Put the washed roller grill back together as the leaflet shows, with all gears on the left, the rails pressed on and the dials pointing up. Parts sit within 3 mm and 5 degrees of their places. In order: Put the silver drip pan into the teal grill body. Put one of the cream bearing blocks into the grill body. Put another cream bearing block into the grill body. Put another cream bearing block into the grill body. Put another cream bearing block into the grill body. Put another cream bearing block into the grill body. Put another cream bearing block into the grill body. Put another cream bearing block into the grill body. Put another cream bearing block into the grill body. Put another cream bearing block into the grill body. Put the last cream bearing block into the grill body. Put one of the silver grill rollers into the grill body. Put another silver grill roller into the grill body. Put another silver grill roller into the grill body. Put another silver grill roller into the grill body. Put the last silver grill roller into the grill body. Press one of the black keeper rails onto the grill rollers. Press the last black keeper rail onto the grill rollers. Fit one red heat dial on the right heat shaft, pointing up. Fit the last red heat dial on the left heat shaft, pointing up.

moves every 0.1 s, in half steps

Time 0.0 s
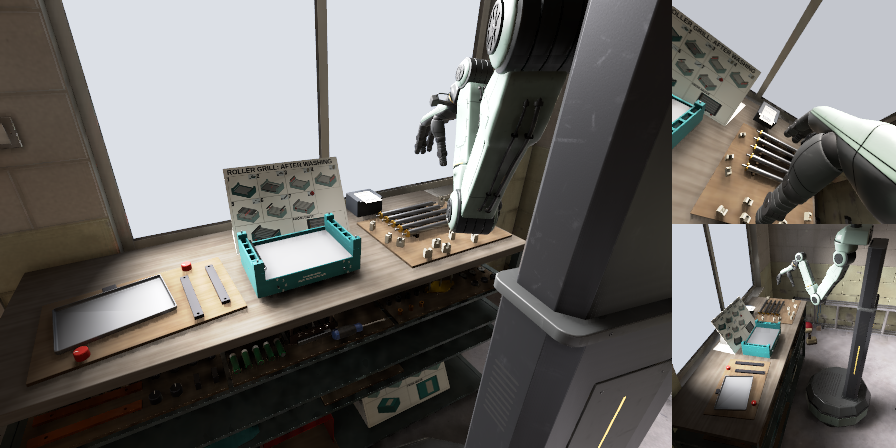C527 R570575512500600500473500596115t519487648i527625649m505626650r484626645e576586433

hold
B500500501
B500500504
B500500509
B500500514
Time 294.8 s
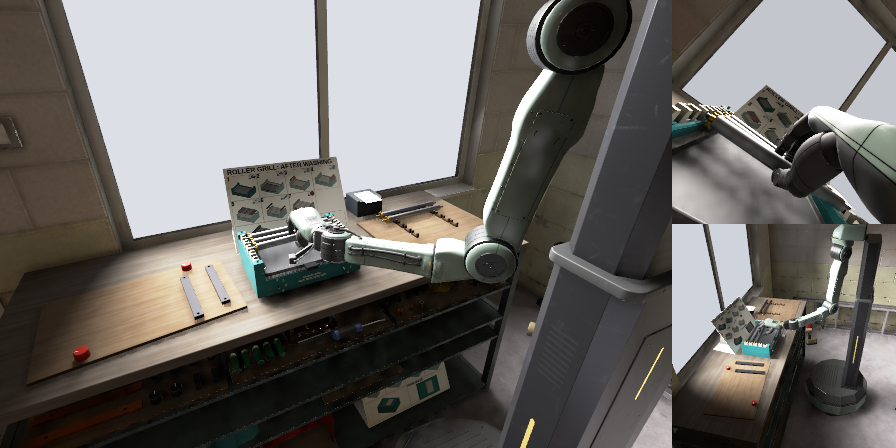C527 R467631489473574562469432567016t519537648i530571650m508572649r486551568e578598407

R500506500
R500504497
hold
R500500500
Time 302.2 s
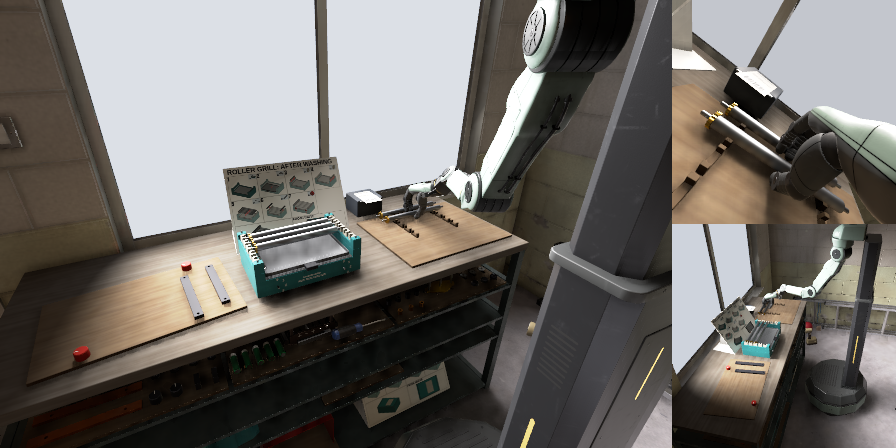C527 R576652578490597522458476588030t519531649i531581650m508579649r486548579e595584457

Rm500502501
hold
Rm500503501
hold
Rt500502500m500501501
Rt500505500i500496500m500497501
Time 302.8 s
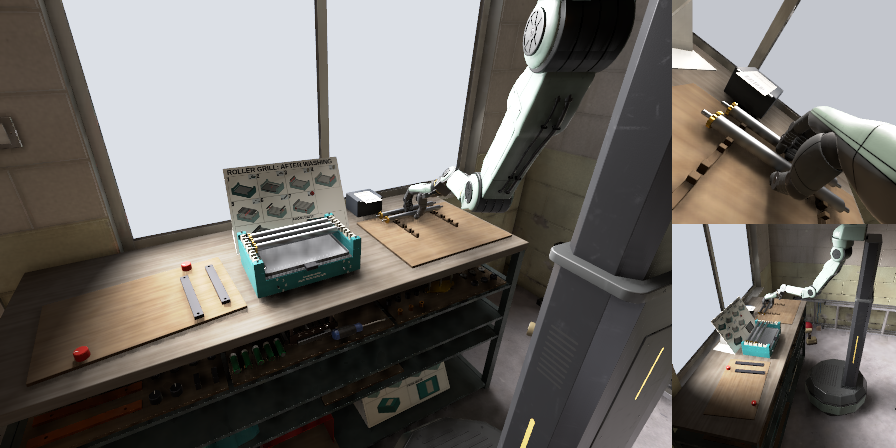C527 R576652578490597522458475588029t519532649i531581650m508579649r486548579e595584456

hold
Rt500505500i500496500m500496500
Rt500501500i500496500m500495500
Rt500498500i500496500m500495500
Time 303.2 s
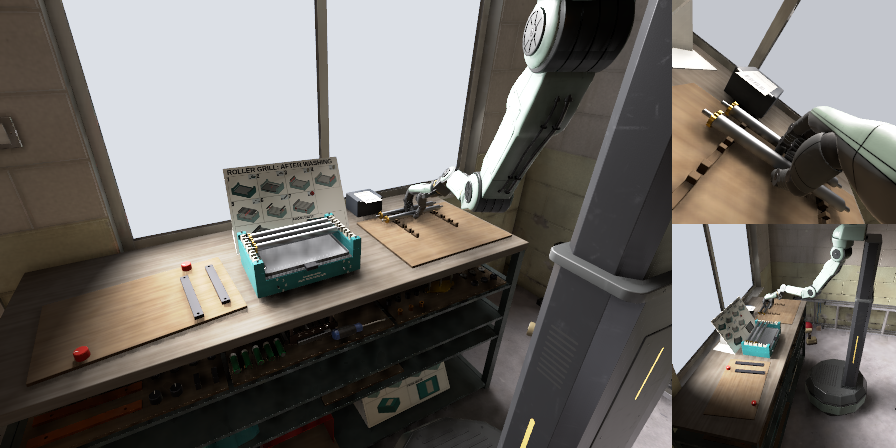C527 R576653578490597522458476588020t519536649i531575650m508574650r486548579e595584457

Rt500498500i500496500m500501500
Ri500496501
Rt500502500i500501500m500499500
R503502500t501508498i499498498m500494498r500500499
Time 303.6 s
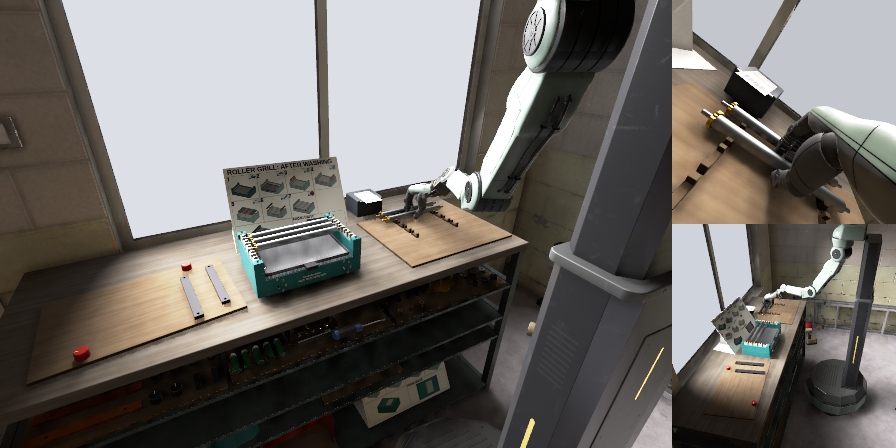C527 R576653578490597522458476588020t520535649i531574650m508574650r486548579e595584457

Rt501515496i499494497m500492497r500500496
Rt501517495i499491498m499491497
R500502500i499492498m499491497r500500496
R500500500r500500497
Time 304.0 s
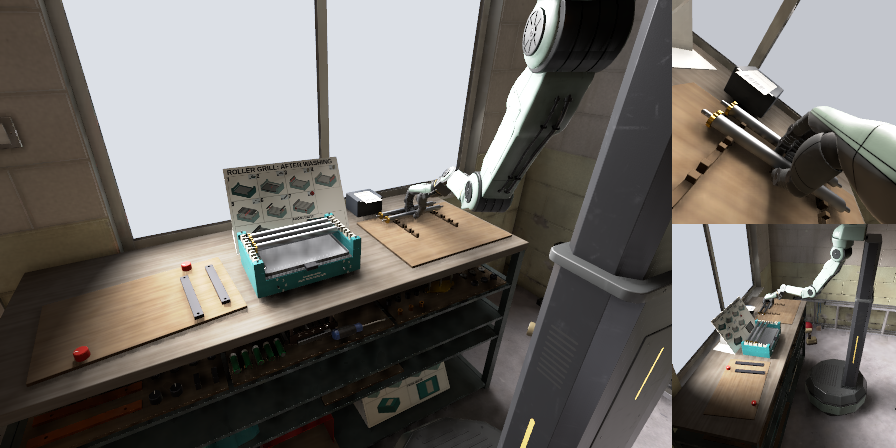C527 R576653578490597522458476588017t520537648i531573650m508573650r486549574e595584457

R500498500r500501497
R500494500r500501497
R501486498
R501482498r500501497
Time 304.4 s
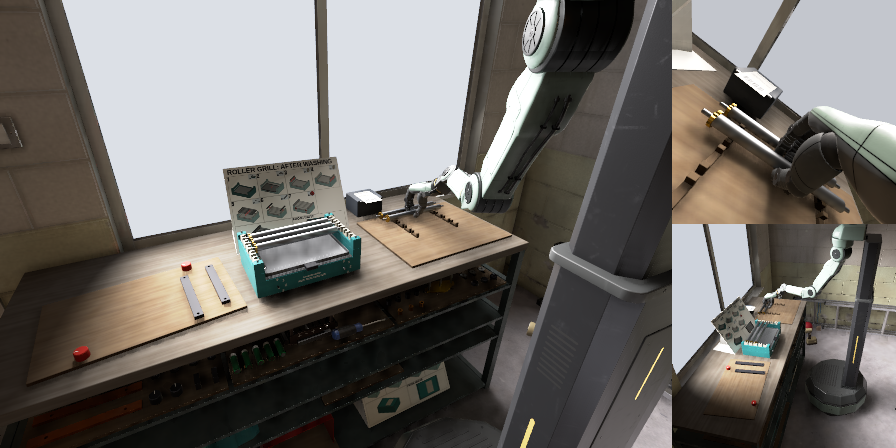C527 R576651578490597522458476588017t520537648i531572650m508572650r486550571e595584456

R500480500
R499480502
R499482502r500501498
R500486500
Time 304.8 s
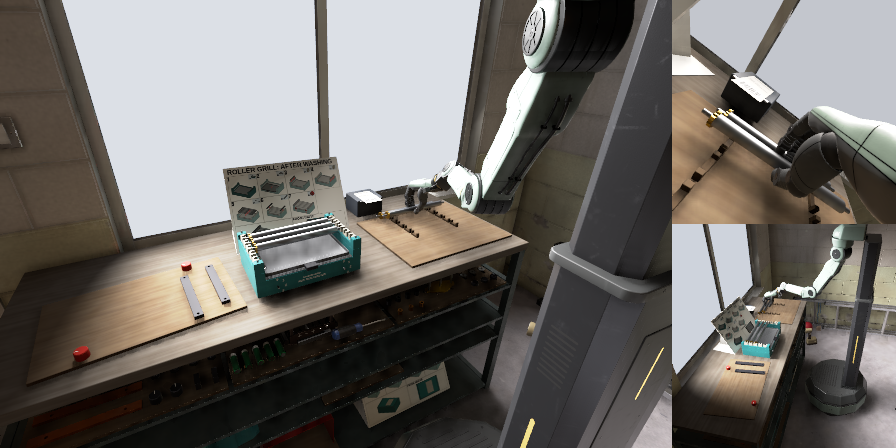C527 R576647578490597522458476588017t520537648i531572650m508572650r486551568e595584455

R501490498
hold
R498498499
hold
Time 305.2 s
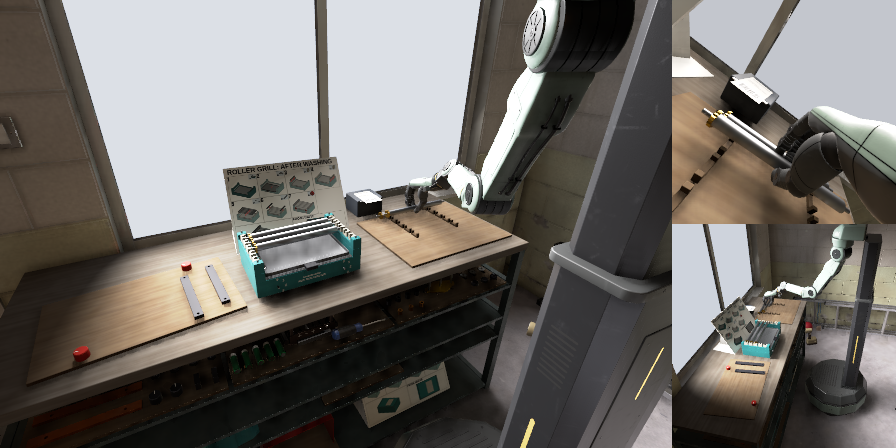C527 R576646578490597522458476588017t520537648i531572650m508572650r486551567e595585455

hold
hold
R498486496
R493474492
R485462486
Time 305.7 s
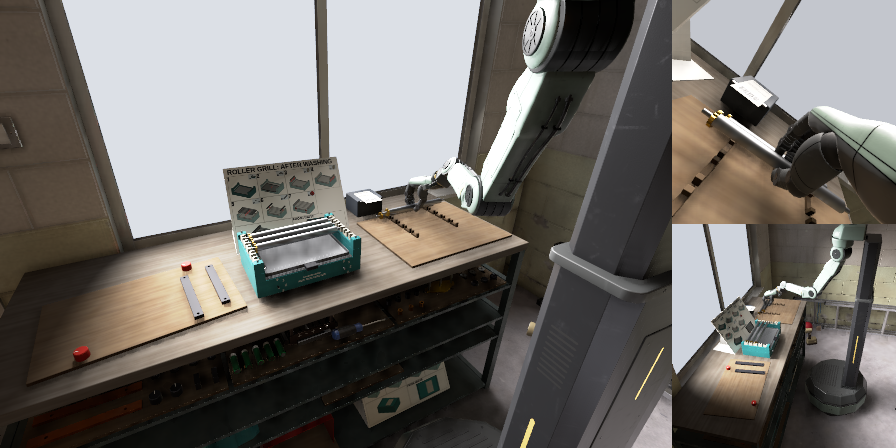C527 R575644577490597522458476588017t520537648i531572650m508572650r486551567e594585454

R480454480502500501500
R469450468508500503500
R454454455509500504500
R447458447509500504500
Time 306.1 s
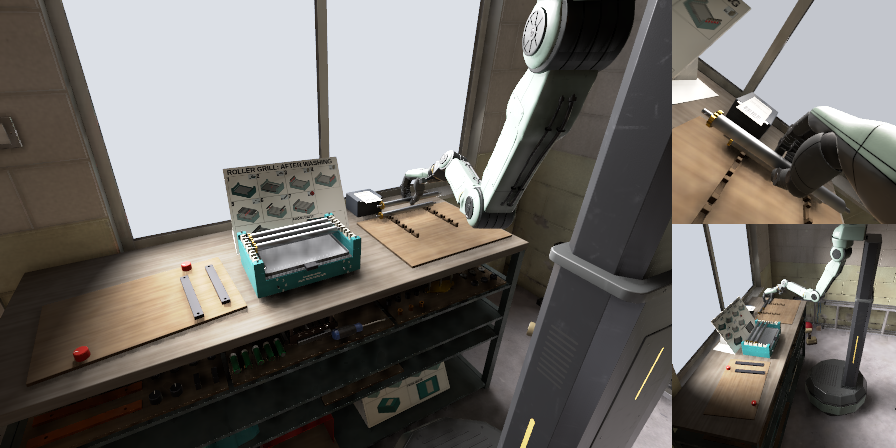C527 R568633570488596526459471587017t520537648i531572650m508572650r486551567e592590444

R445460447511500506500i499494498m500491496
R445460450511500506500
R445460450511498506500
R446464449511498506500
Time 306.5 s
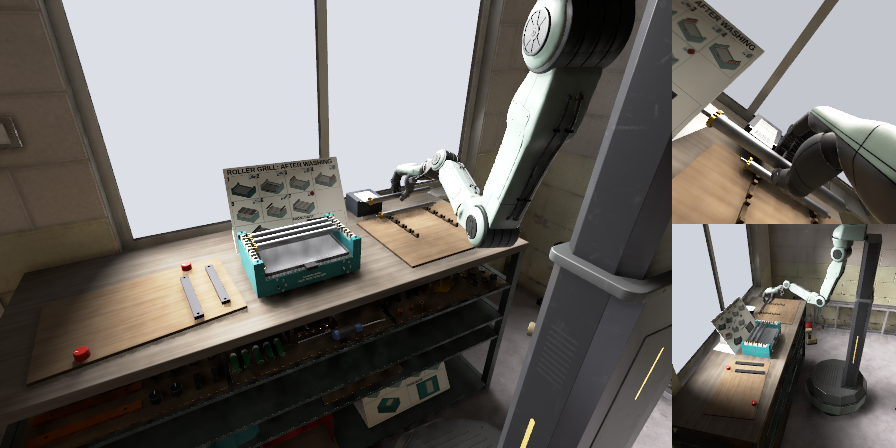C527 R556624559484593534460462584017t520537648i531572650m509572650r486551567e589595430

R446470449508500506500
R440478444508500506500
R432486438508500503500
R432494438508500503500
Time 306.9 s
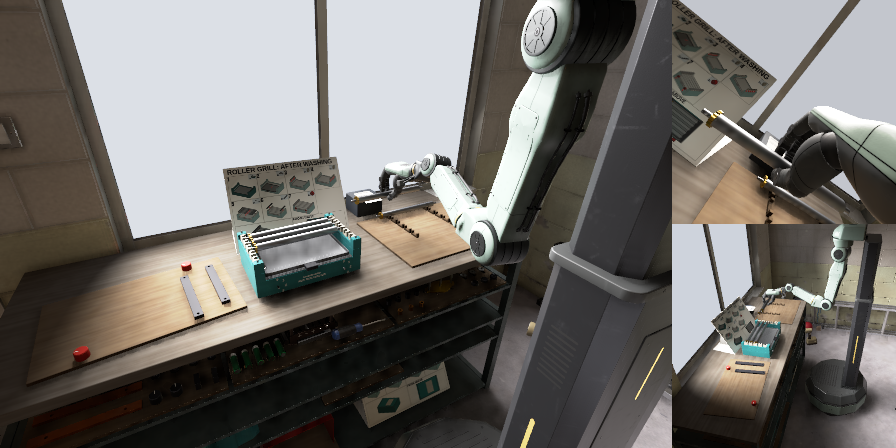C527 R542619546482590540462456581017t520537648i531572650m509572650r486551567e588598417

R433498439506500505500
R432502441506498505500
R429502441508498503500
R429502441508500503500
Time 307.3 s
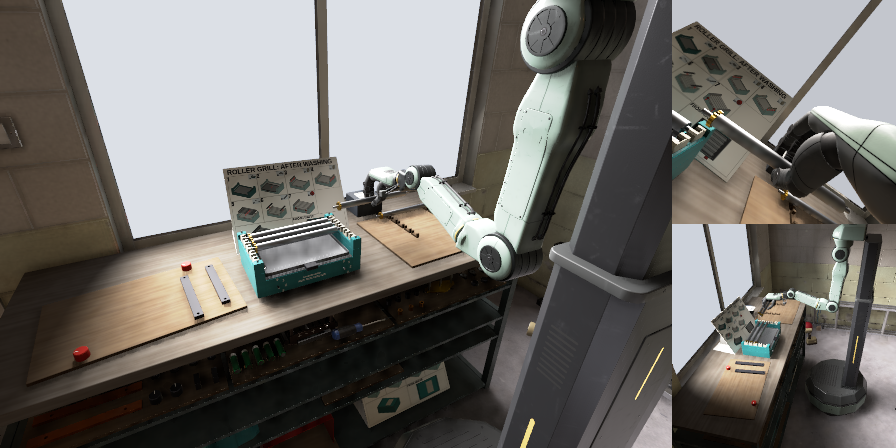C527 R527619533479587545463450579016t520537648i531572650m509572650r486551567e589599406

R431500439506500505500
R432500441506498505500
R434498442506498505500
R435496437506500505500
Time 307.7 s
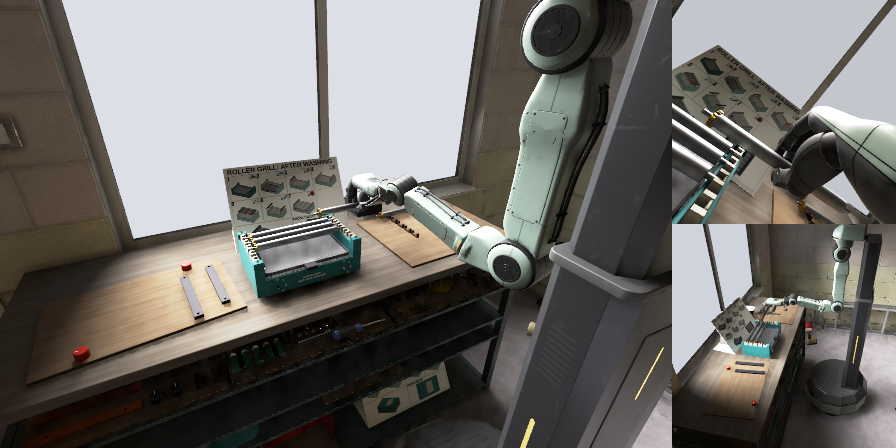C527 R511618520477583550465445576016t520537648i531572650m509572650r486551567e592599401

R434498435508500503500
R434500435508498503500
R433500436505498504500
R433500436505500504500
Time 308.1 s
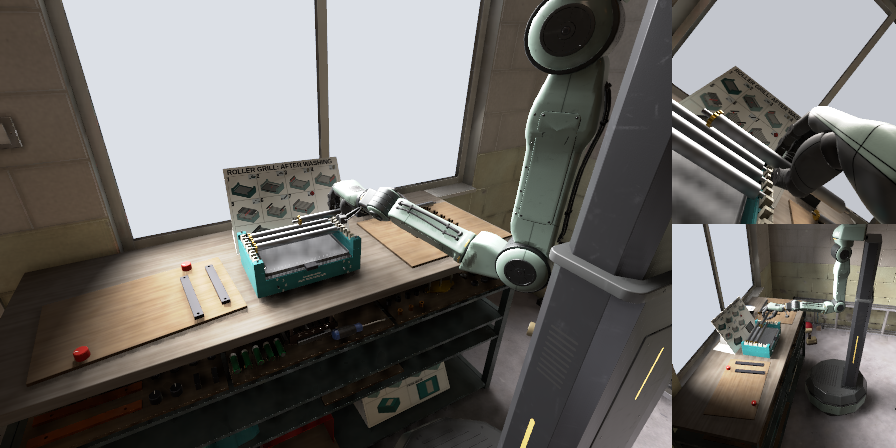C527 R496618505475580555466440572016t520537648i531572650m509572650r486551567e594599400

R431498435506500505500t500516495i499495498m499490495
R433498436506498505500
R436502439506498502500
R440508447506500502500
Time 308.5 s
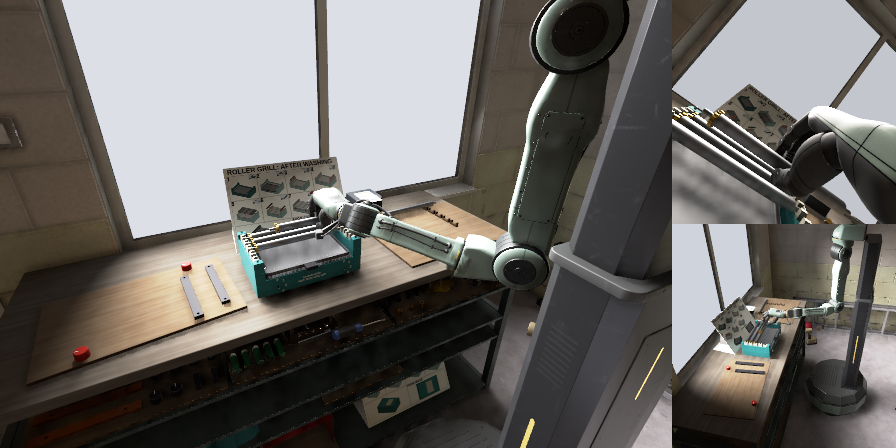C527 R481618490473576559468435569016t520537648i530573649m508572649r486551567e591599402

R447512454505500504500
R460522464
R471526473500498500500
R483528482500498500500
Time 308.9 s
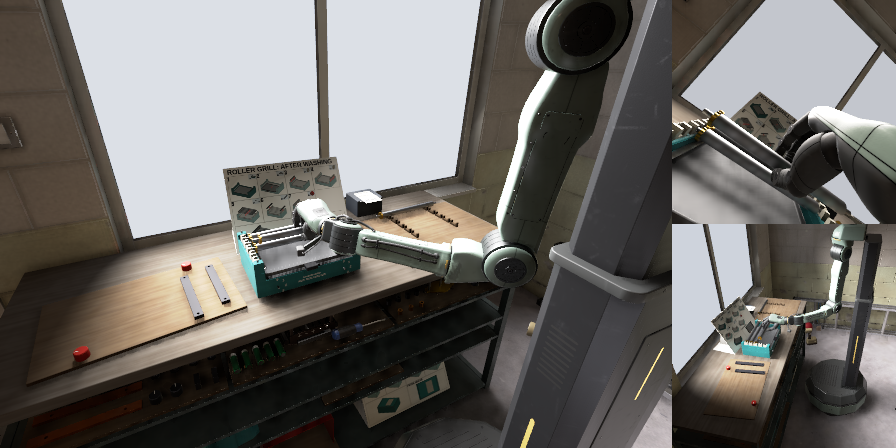C527 R472622482472574561469432567016t520537648i530573649m508572649r486551567e586599404

R493526490
R498520496
R499514502
hold
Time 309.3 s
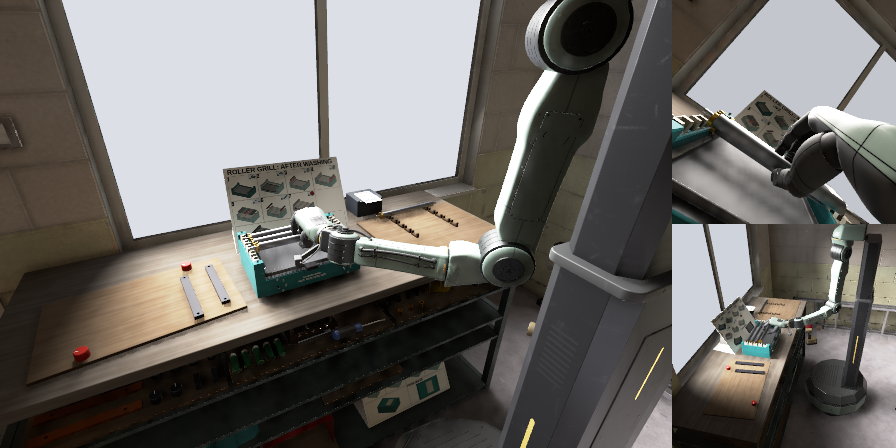C527 R471627481471574561469432567016t520537648i530573649m508572649r486551567e585599404

hold
hold
R503504500500498500500
R503508500500496500500
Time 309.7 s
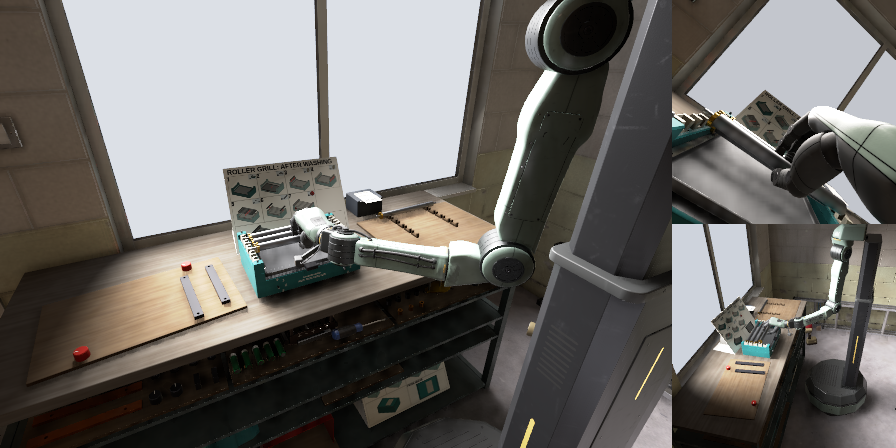C527 R471627481471574561469433567016t520537648i530573649m508572649r486551567e585599404

hold
R500500500
hold
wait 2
Rt500517495i500496499
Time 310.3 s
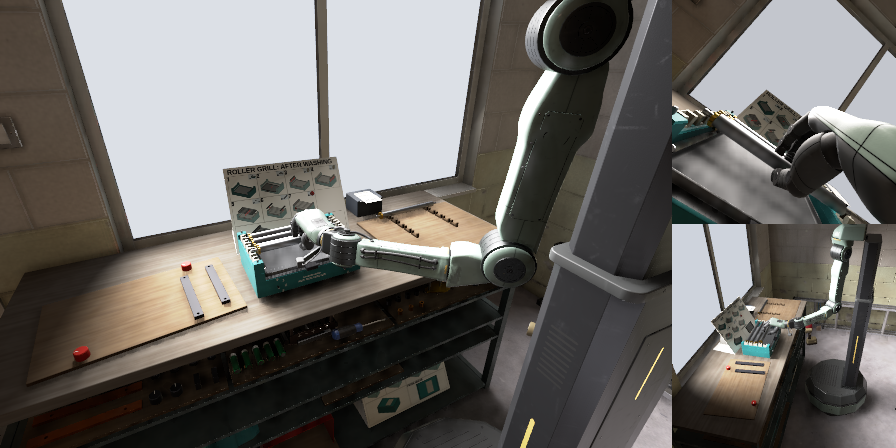C527 R471628481470574561468433566016t520537648i530573649m508572649r486551567e586599404

R500500500
hold
R500504500
R502506501
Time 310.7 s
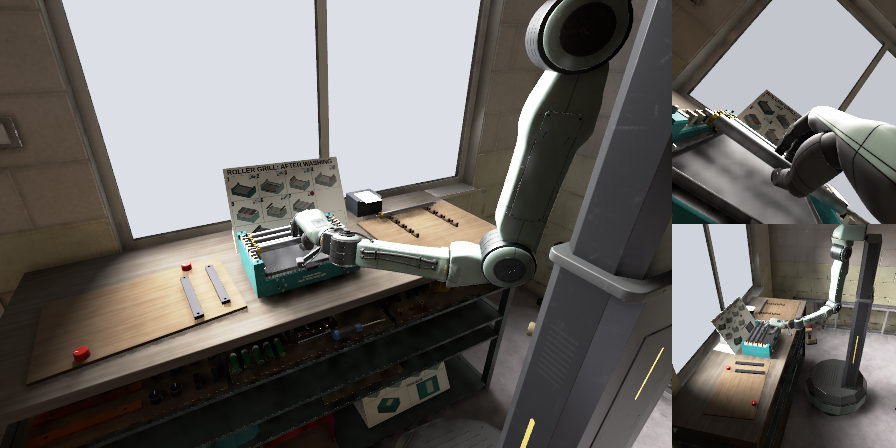C527 R471629481470574561468433566017t520537648i531573649m508572649r486551567e586599404

R502508501
R501510498
R500508497
R501504498
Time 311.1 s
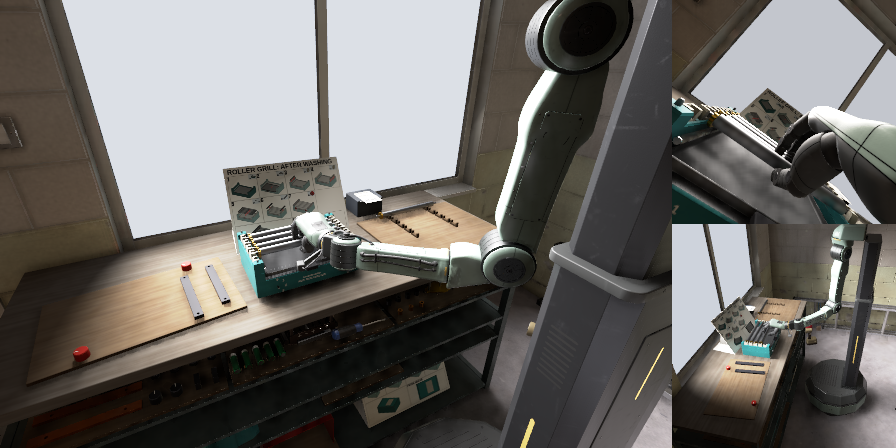C527 R471631481470574561468433566017t520537648i531573649m508572649r486551567e586599404

R500502500
hold
hold
hold
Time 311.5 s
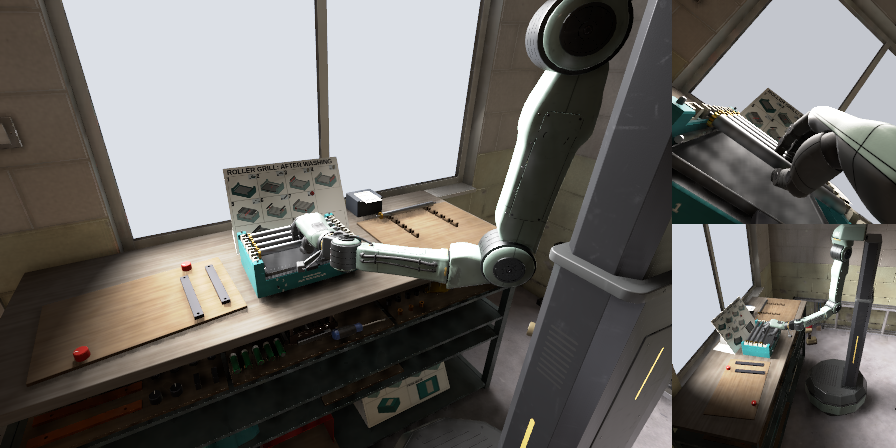C527 R471631481470574561468433566017t520537648i531573649m508572649r486551567e586599404

Rt500509498i500498500m499495498
Rt501500500i500499500m500499500
Rt500499500i500501500m500501500
hold
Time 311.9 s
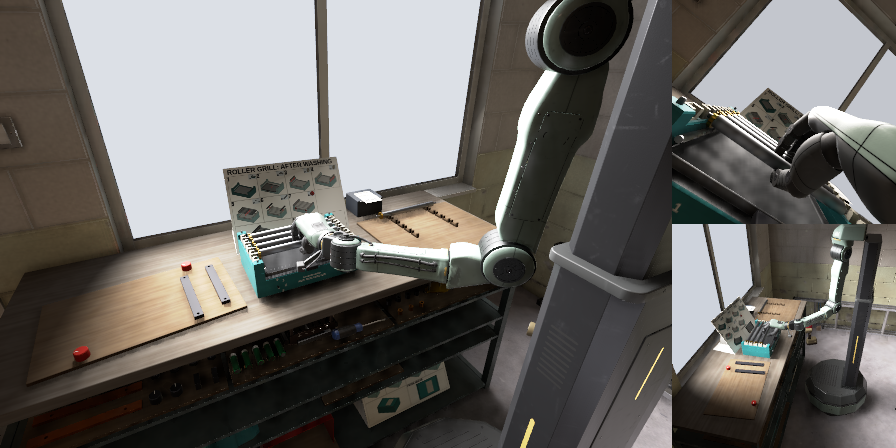C527 R471631481470574561468433566020t520534649i531573650m508573650r486551567e586599404

Rt500500499i500502500m500501500
Ri500502500m500501500
Rt500496500i500505500m500505500r500500501
Rt500496500i500505500m500507500r500498506
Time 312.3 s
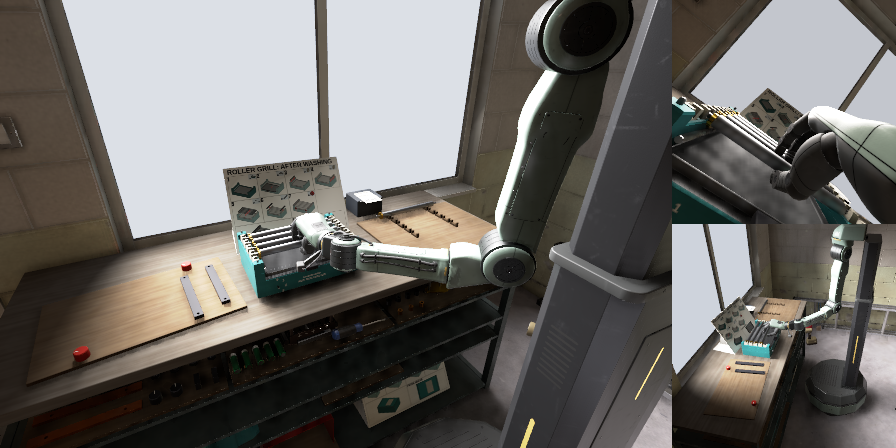C527 R471631481470574561468433566024t520533648i531576650m508575649r486551568e586599404

Ri500504500m500506500r500499506
Rt500500501i500502500r500499507
Rt500501500r500499506
Rt500501500i500501500r500499505
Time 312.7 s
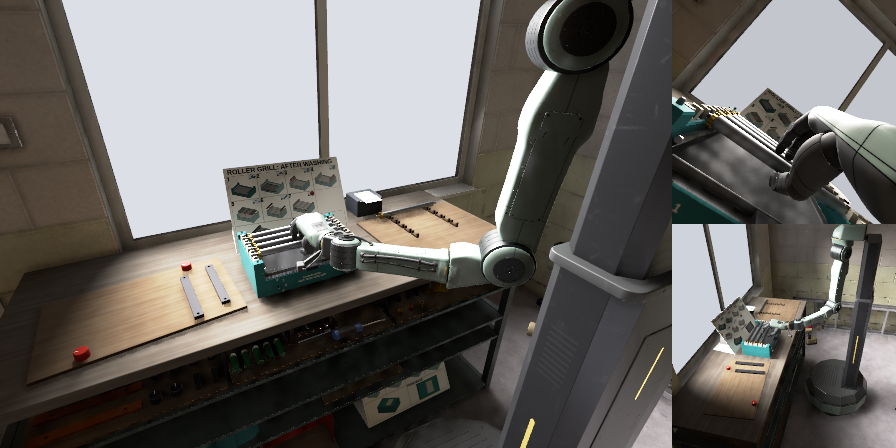C527 R471631481470574561468433566031t520530649i531580650m508581650r486549576e586599404

hold
hold
R504496495r500500501
R504490491
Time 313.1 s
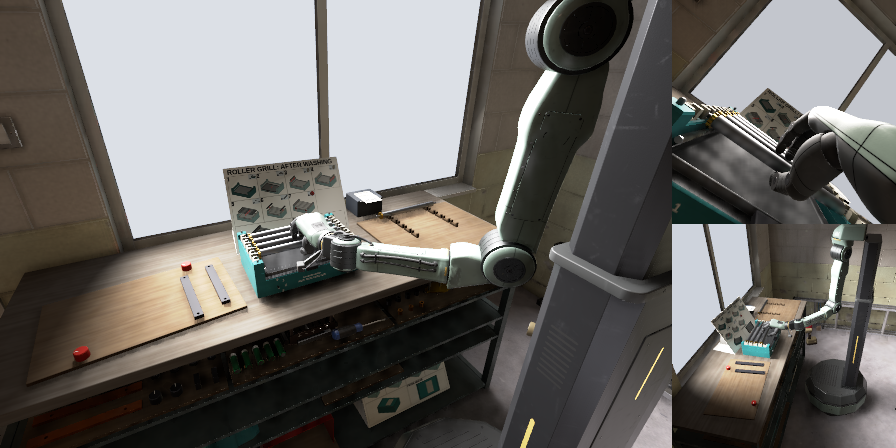C527 R471631481470574561468433566031t520531648i531581650m508581650r486549579e586599404

R507484485
R509478484
R519470492
R531462506498500499500
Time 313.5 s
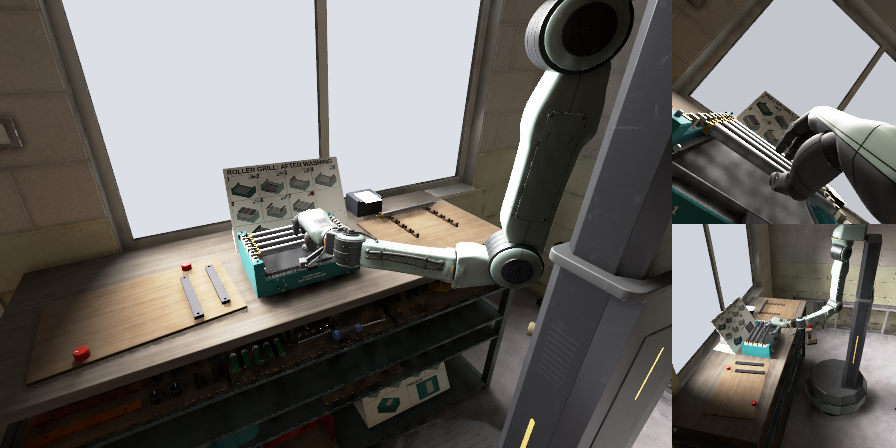C527 R474626478470574561468433566031t520531648i531581650m508581650r486549580e590599403

R548456532497500498500
R562460557492500497500
R562478573491500496500
R560496579491500496500
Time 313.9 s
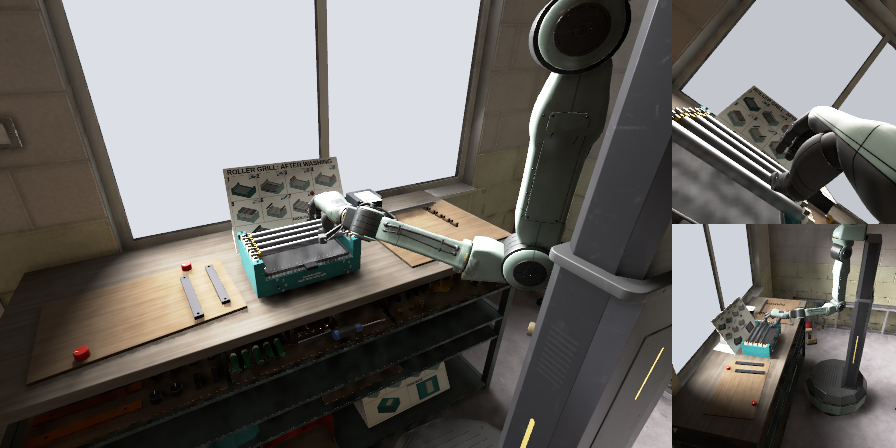C527 R486618489472578556466437570031t520531648i531581650m508581650r486549580e596599400

R558504575489502494500
R561504569489502494500
R564504574489502494500
R568504579489502494500
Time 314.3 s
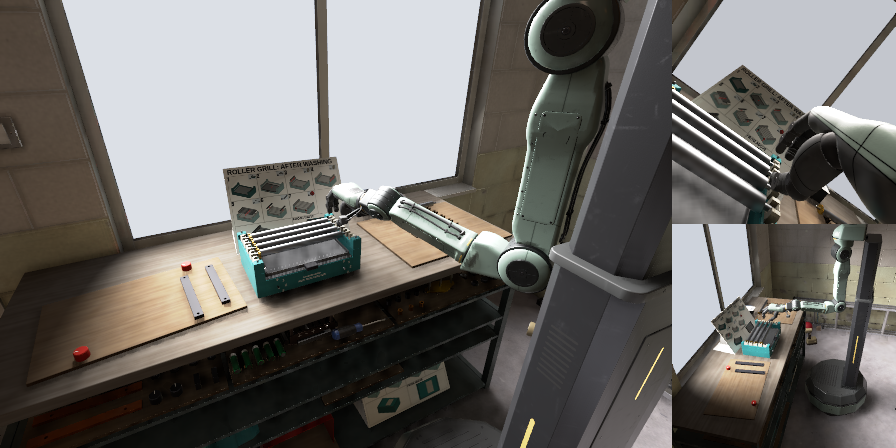C527 R500620505476584549463446575031t520531648i531581650m508581650r486549580e595599399

R568502579489500494500
R566502575489500494500
R564510571491502496500
R564518571492502494500
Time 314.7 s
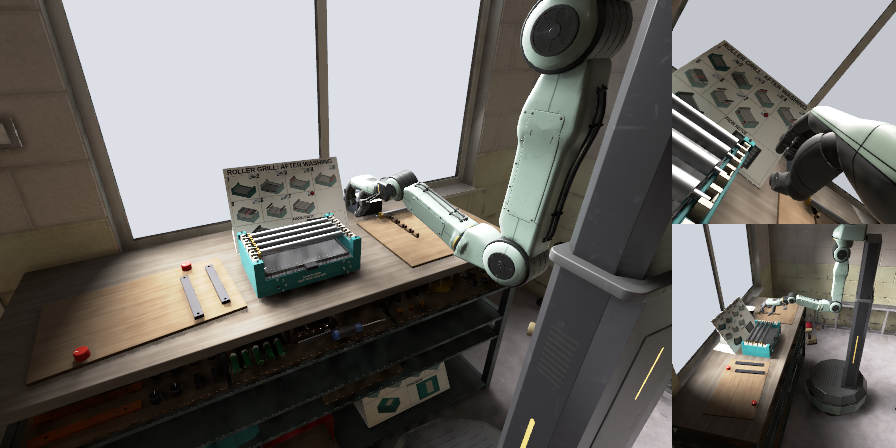C527 R514621522479588542461453580031t520531648i531581650m508581650r486549580e590599404

R566522568494502495500
R569520568492502497500
R567518571494502495500
R564514571494500495500
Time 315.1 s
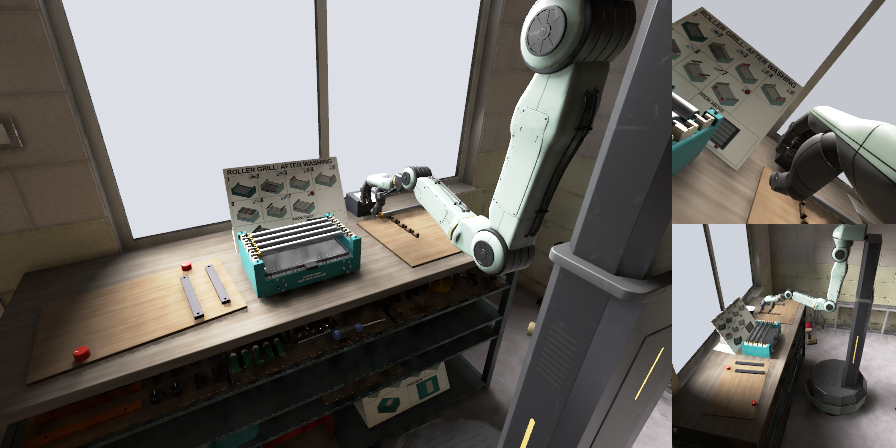C527 R529626538482591536460459582031t520531648i531581650m508581650r486549580e587599413

R562516570494500495500
R562516570494502495500
R565518567492502497500
R567516567492502497500
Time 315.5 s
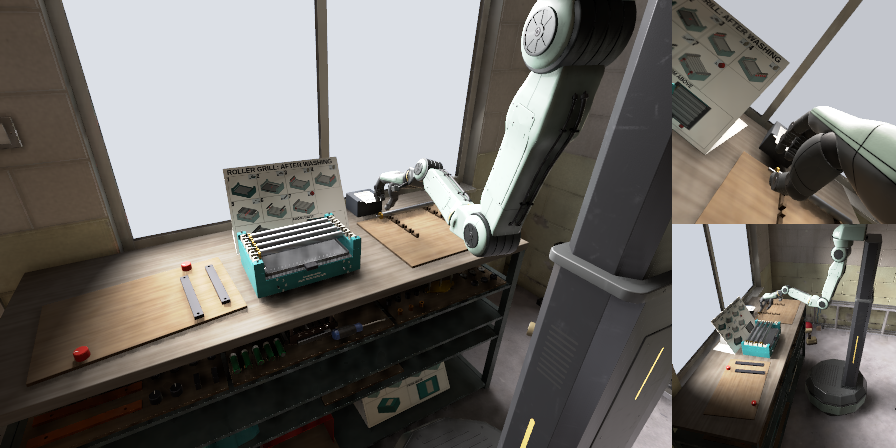C527 R544630554484594531459465585031t520531648i531581650m508581650r486549580e586596427

R568516569494502495500
R565516573494500495500
R565516573494500495500
R568514569494502495500
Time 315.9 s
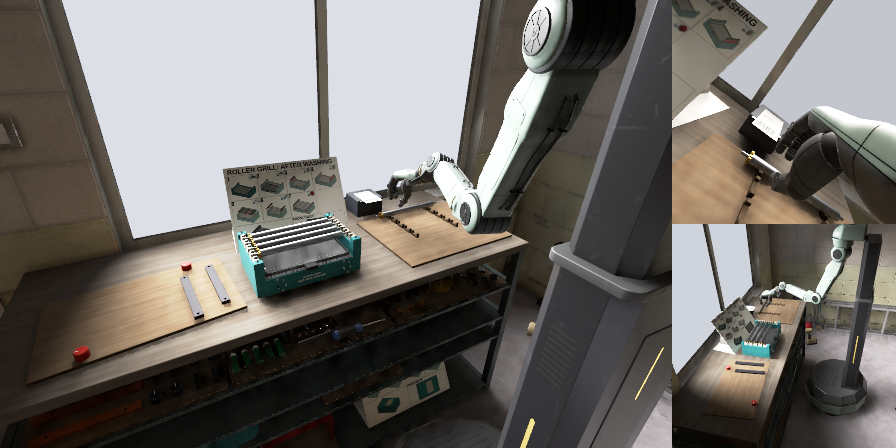C527 R558634570487596526458471586031t520531648i531581650m508581650r486549580e589590444

R566516568494502495500
R559520565495500496500
R538526549497500498500
R517532531
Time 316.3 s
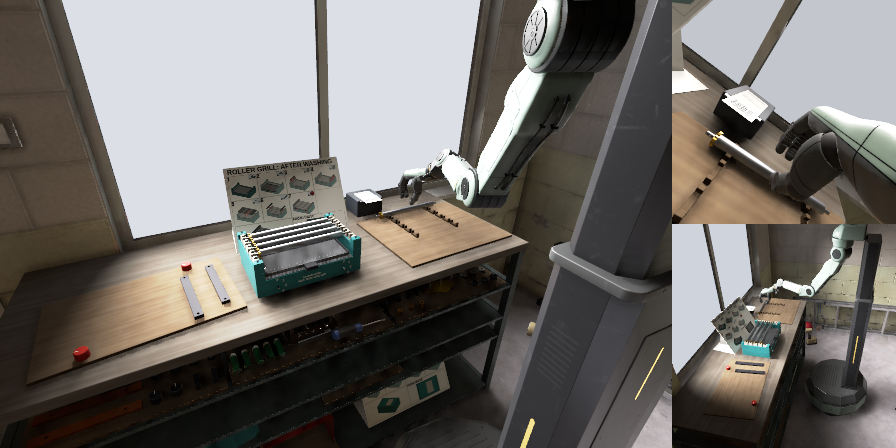C527 R571639583489597521458476588031t520531648i531581650m508581650r486549580e593581460

R506528515
R502520507
hold
hold
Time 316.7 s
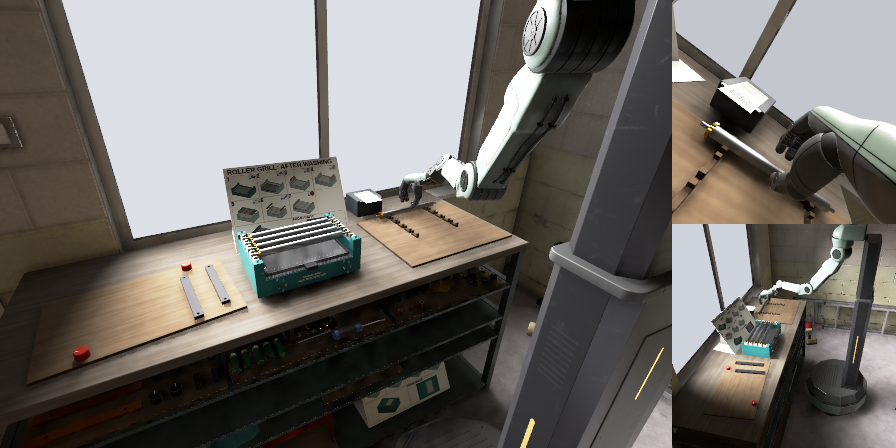C527 R572644586489597521458476588031t520531648i531581650m508581650r486549580e593579464

hold
hold
hold
hold
R499506502
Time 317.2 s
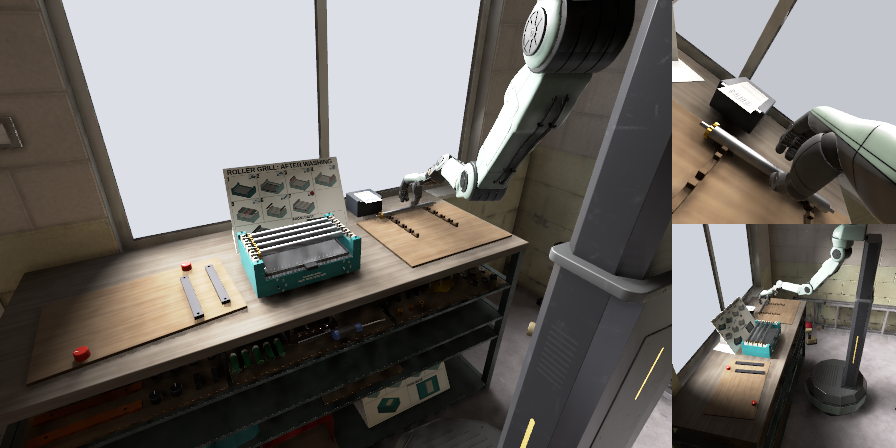C527 R572644586490597521458476588031t520531648i531581650m508581650r486549580e593579464

R499512502
R499518504
R499522504
R499520504
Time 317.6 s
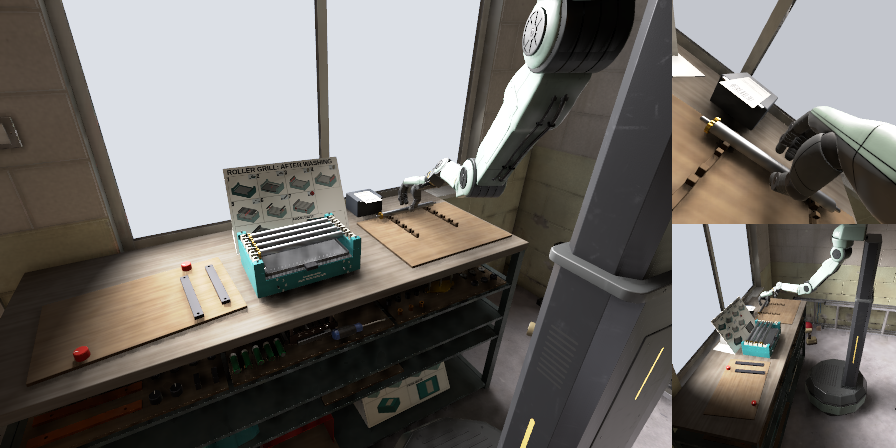C527 R572649587489597521458476588031t520531648i531581650m508581650r486549580e593577466

R498518503
R498516506
R499516504
R499514504
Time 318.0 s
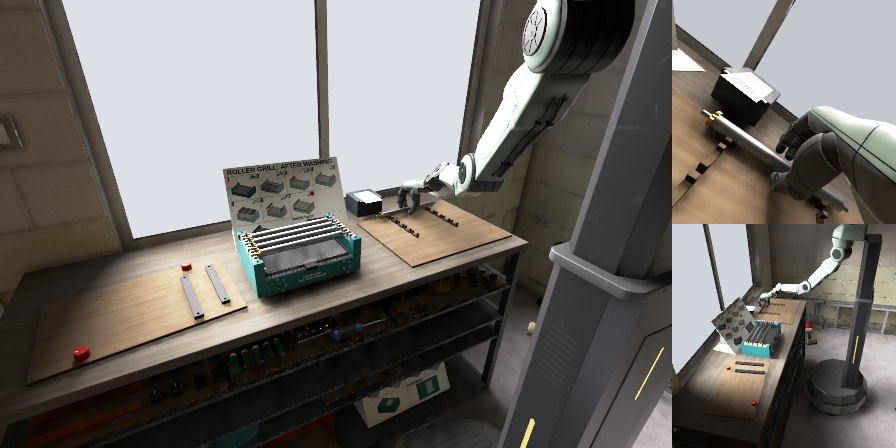C527 R571652588489597521458476588031t520531648i531581650m508581650r486549580e593575469

R499510502
R499506502
hold
R498506499
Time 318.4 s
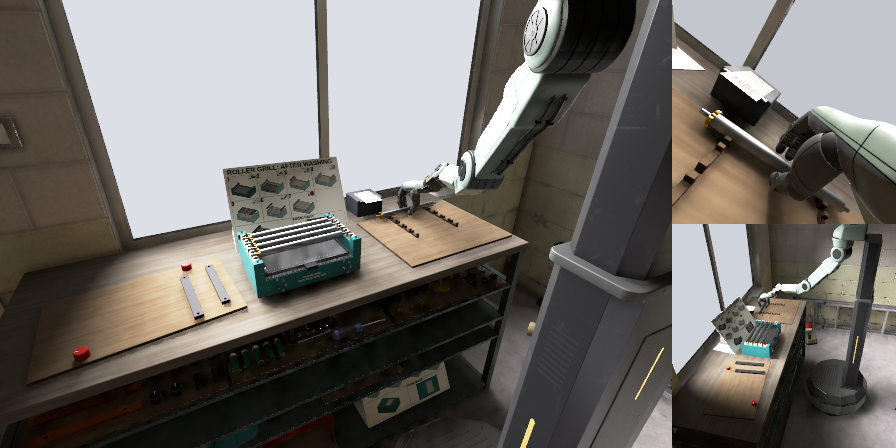C527 R571653588490597521458476588031t520531648i531581650m508581650r486549580e593574470

hold
Rt500501500i500499500m500499500
Rt500504500i500496500m500496500
Rm500496500
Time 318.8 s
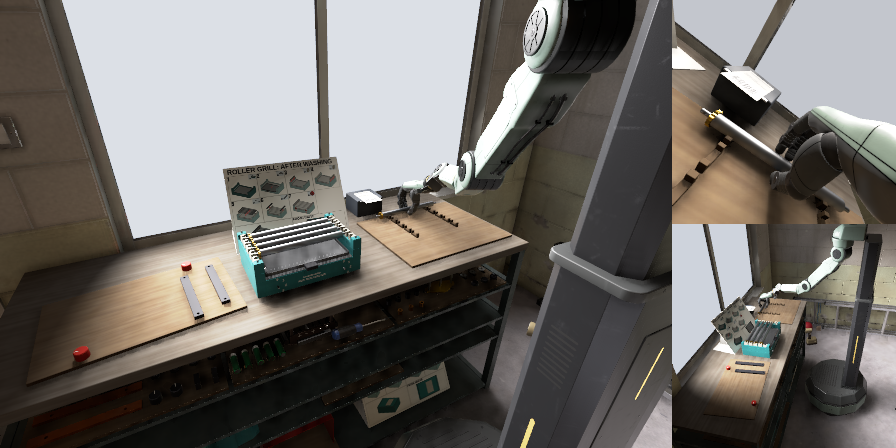C527 R571653588490597521458476588026t520533648i531579650m508578650r486549580e593574470

Ri500496500m500496500
Rt500503500i500496500m500496500
Ri500496500m500496500
Rt500503500i500496500m500495500
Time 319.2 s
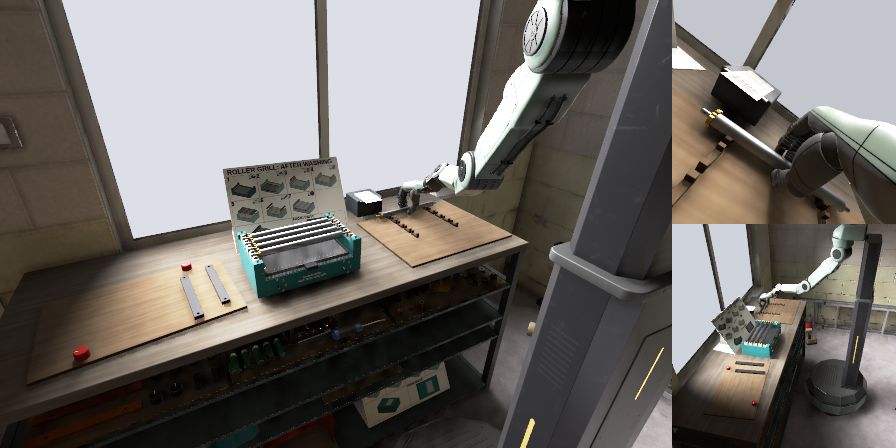C527 R571653588490597521458476588020t520536648i531574650m508574650r486549580e593574470

Rt500498500i500498500m500501500
Rt500505499i499498499m500498499r500500499
Rt501513497i499495498m500495497r500500496
Rt502518495i499493498m499492497
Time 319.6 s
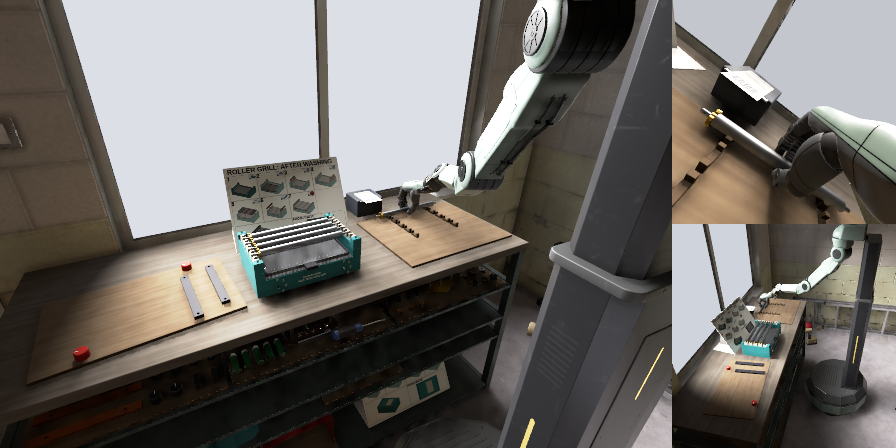C527 R571653588490597521458476588017t520537648i531573650m508573649r486549577e593574470

Ri499493498r500500496
Ri499492497m499492497r500500497
Rr500500497
Rr500501497
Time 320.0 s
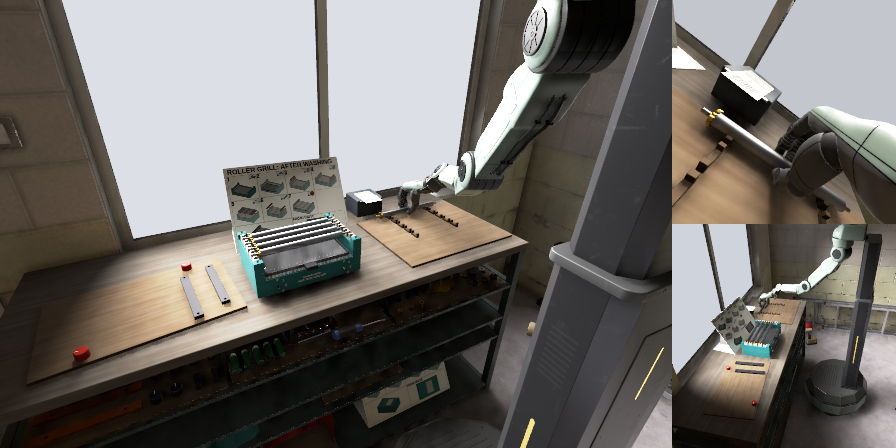C527 R571653588490597521458476588016t520538648i531573649m508573649r486549573e593574470

Ri498492498r500501497
R500498500
R501494498t501516496m500492497r500501497
R501488498
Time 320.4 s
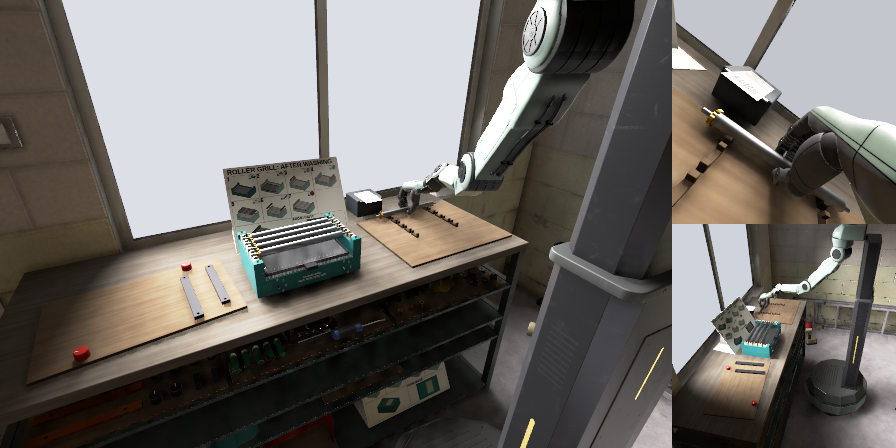C527 R571653588490597521458476588016t519538648i530573650m508573649r486550569e593575469

R501484498
R503482500r500501498
R502484501
R499484502
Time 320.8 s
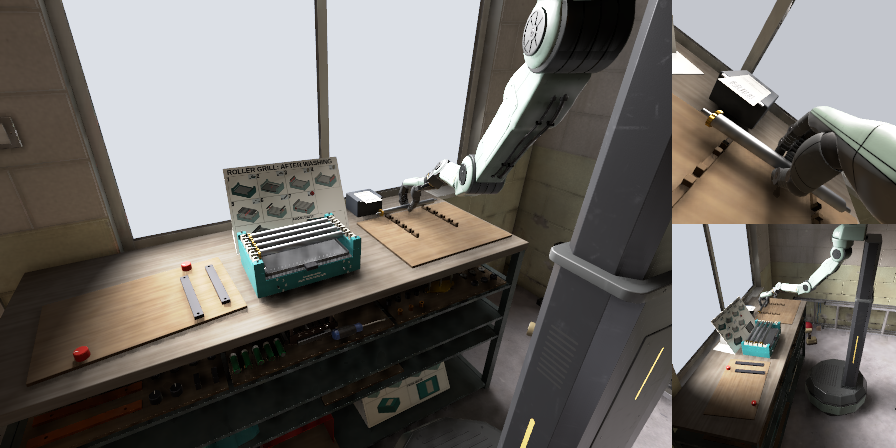C527 R571649588490597522458476588016t519537648i530573650m508573649r486552567e593576468

R499484502
R498486499
R498488499
hold
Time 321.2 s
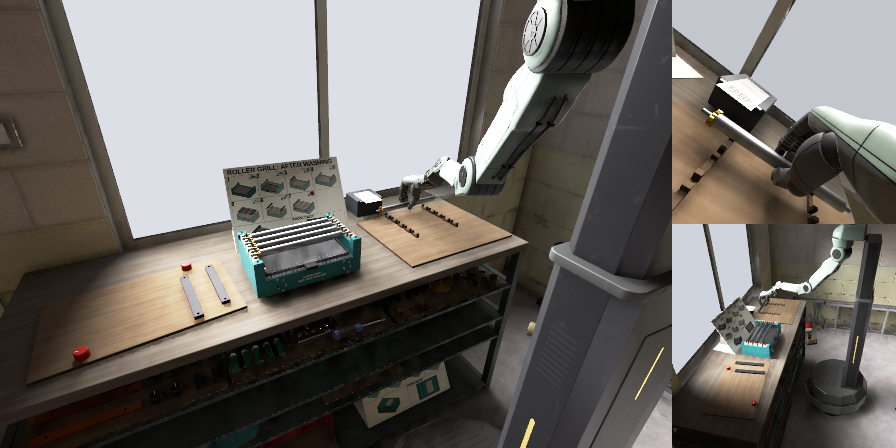C527 R571647588490597521458476588016t519537648i530573650m508573649r486552567e593577467

hold
hold
R497486498
R493474492
R489464484
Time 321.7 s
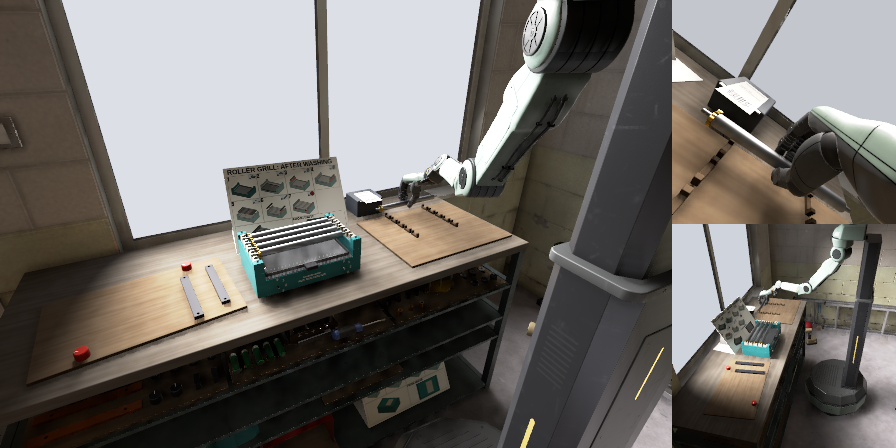C527 R570644587489597522458476588016t519537648i530573650m508573649r486552567e593578465

R484458478502500501500
R473454467505500504500
R461456452508500503500
R456458446509500504500
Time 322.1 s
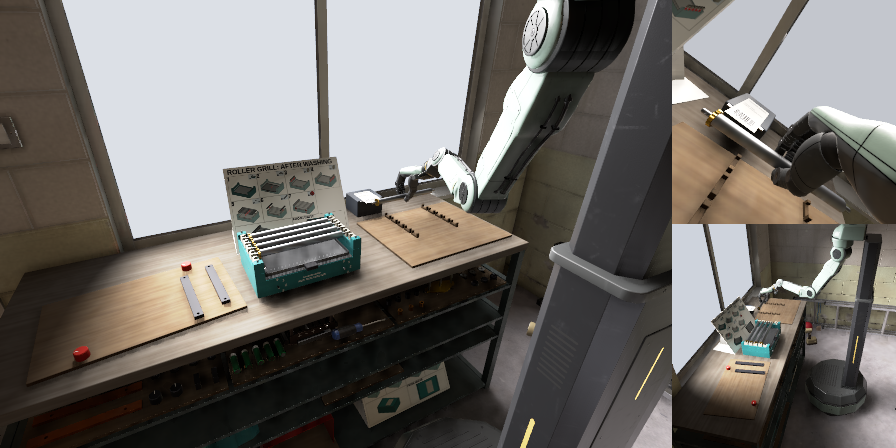C527 R565634580488596525459472587016t519537648i530573650m508573649r486552567e590585454

R454460445509500504500
R454462445509500504500
R454462445508500506500
R454462442508498506500
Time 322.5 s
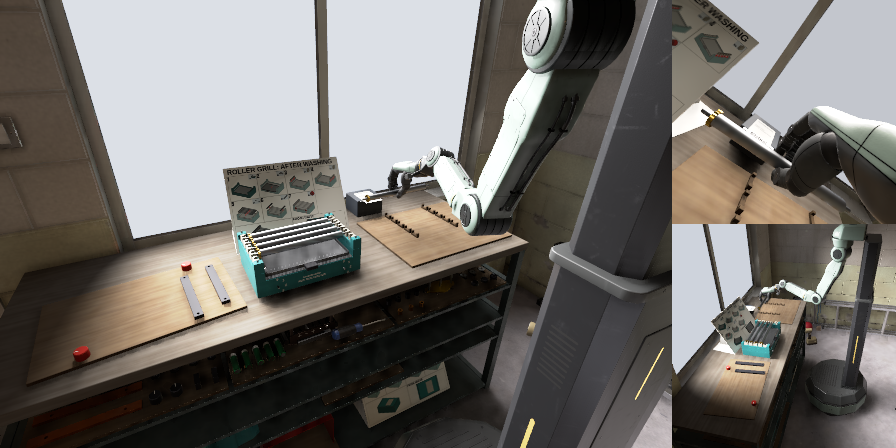C527 R554625568485593532461464585016t519537648i530573650m508573649r486552567e588592439

R453462439509498504500
R449470438506500505500
R446482439505500504500
R443494433506498502500
